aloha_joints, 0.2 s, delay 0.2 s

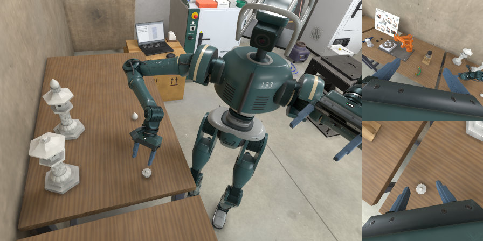R joints 38 72 -53 127 -130 74 58, 417 -301 968, 41 -2 -91, -6 -100 0, 66. L joints 85 55 -28 121 -95 90 30, 435 199 1386, 74 -45 -50, -52 -85 0, 110. Torso joints 481. Base. Camera 925 25 1770, -69 -24 -69, -41 91 10
[1.483, 0.962, -0.490, 2.117, -1.662, 1.574, 0.530, 1.00, 0.665, 1.251, -0.931, 2.223, -2.267, 1.295, 1.005, 0.60, 0.481, 0.000, 0.000, 0.000]

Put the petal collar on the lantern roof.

[1.482, 0.962, -0.490, 2.118, -1.662, 1.574, 0.530, 1.00, 0.565, 1.206, -0.996, 2.210, -2.420, 1.218, 1.044, 0.60, 0.481, 0.000, 0.000, 0.000]
